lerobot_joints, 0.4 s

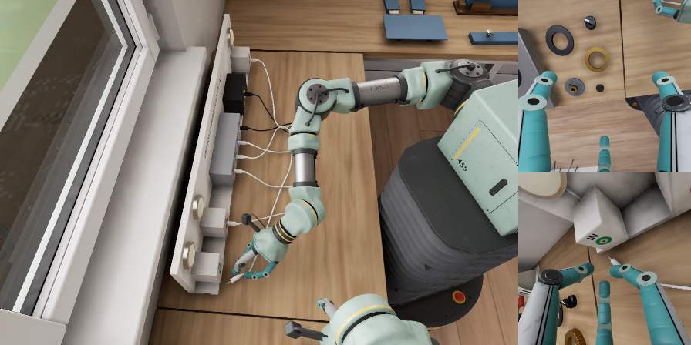R joints 92 15 -112 88 55 -63 -76, 687 -8 777, 74 17 -66, -64 -15 -75, 25, tips 0 -27 146, 15 9 147, -15 8 147. L joints 117 34 -103 74 -112 122 -93, 561 243 991, 0 0 -100, 0 -100 0, 142, tips 0 82 147, 71 -41 147, -71 -41 147. Torso joints 211. Base. Camera 684 254 1690, -11 -50 -86, -96 29 -4
{"right_j1.pos": 91.6, "right_j2.pos": 15.2, "right_j3.pos": -111.7, "right_j4.pos": 88.0, "right_j5.pos": 55.1, "right_j6.pos": -62.6, "right_j7.pos": -75.8, "right_grip.pos": 17, "right_thumb_x.pos": 0.0, "right_thumb_y.pos": -26.6, "right_thumb_z.pos": 146.5, "right_index_x.pos": 15.1, "right_index_y.pos": 8.7, "right_index_z.pos": 147.0, "right_middle_x.pos": -14.9, "right_middle_y.pos": 8.4, "right_middle_z.pos": 146.8, "left_j1.pos": 117.3, "left_j2.pos": 33.8, "left_j3.pos": -102.7, "left_j4.pos": 74.4, "left_j5.pos": -111.5, "left_j6.pos": 122.4, "left_j7.pos": -92.6, "left_grip.pos": 100, "left_thumb_x.pos": 0.0, "left_thumb_y.pos": 82.0, "left_thumb_z.pos": 146.6, "left_index_x.pos": 71.1, "left_index_y.pos": -41.0, "left_index_z.pos": 146.5, "left_middle_x.pos": -71.1, "left_middle_y.pos": -41.1, "left_middle_z.pos": 146.5, "t1.pos": 211.0, "forward.pos": 0.0, "left.pos": 0.0, "turn_left.pos": 0.0}

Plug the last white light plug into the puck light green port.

{"right_j1.pos": 88.8, "right_j2.pos": 13.5, "right_j3.pos": -112.1, "right_j4.pos": 81.5, "right_j5.pos": 53.0, "right_j6.pos": -57.9, "right_j7.pos": -79.1, "right_grip.pos": 17, "right_thumb_x.pos": 0.0, "right_thumb_y.pos": -26.3, "right_thumb_z.pos": 146.4, "right_index_x.pos": 14.8, "right_index_y.pos": 8.6, "right_index_z.pos": 147.0, "right_middle_x.pos": -15.0, "right_middle_y.pos": 8.6, "right_middle_z.pos": 146.8, "left_j1.pos": 117.3, "left_j2.pos": 33.8, "left_j3.pos": -102.7, "left_j4.pos": 74.4, "left_j5.pos": -111.5, "left_j6.pos": 122.4, "left_j7.pos": -92.6, "left_grip.pos": 100, "left_thumb_x.pos": 0.0, "left_thumb_y.pos": 82.0, "left_thumb_z.pos": 146.6, "left_index_x.pos": 71.1, "left_index_y.pos": -41.0, "left_index_z.pos": 146.5, "left_middle_x.pos": -71.1, "left_middle_y.pos": -41.1, "left_middle_z.pos": 146.5, "t1.pos": 211.0, "forward.pos": 0.1, "left.pos": 0.1, "turn_left.pos": 0.0}
